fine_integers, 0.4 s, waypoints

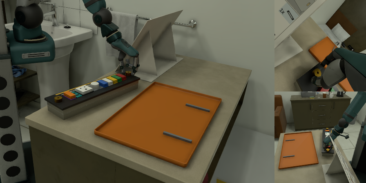R 381 -333 65, 0 0 -100, 67 -74 0, 14, tips 16 27 124, 15 67 125, 6 45 69. Base. Camera -97 -1274 475, 44 79 -43, 89 -46 6
38099,-33325,6547,29303,11310,-29,1406,1623,2674,12445,1525,6685,12476,644,4475,6874,0,0,0

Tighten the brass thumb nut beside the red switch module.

38087,-33343,6555,29315,11296,-39,447,-101,3378,12356,3141,6000,12395,640,4471,6881,0,0,-1
